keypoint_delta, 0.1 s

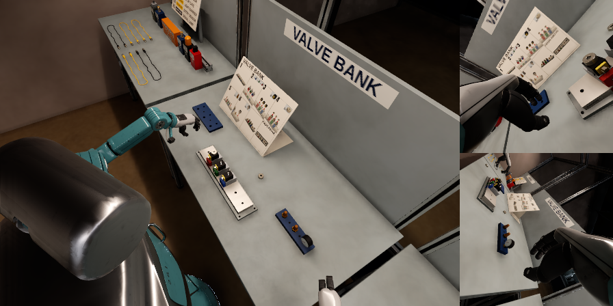R 275 804 120, 35 85 41, 1 -44 90, 30, tips 15 24 125, 24 69 125, 6 69 125. L -173 851 781, 7 97 24, -78 20 -59, 34, tips 15 -22 124, 24 -71 125, 7 -71 126. Base. Camera 977, 0 79 61, 100 0 0

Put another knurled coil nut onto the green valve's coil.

R500500500500502496500498504t500500500i500500500 L479509535497500487480505495t500499500i500500500m500500500 B500500500
